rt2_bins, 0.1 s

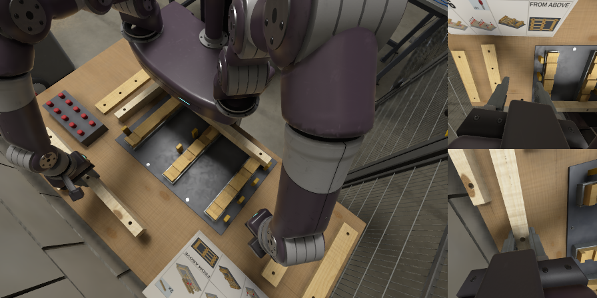R 499 -28 101, 1 0 -100, -100 4 -1, 28. L 298 459 231, 0 1 -100, -19 -98 -1, 55. Base. Camera 366 353 768, -31 -18 -93, -64 77 7

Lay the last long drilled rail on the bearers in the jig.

0 114 140 131 128 128 128 255 128 128 128 128 128 128 107 128 128 128
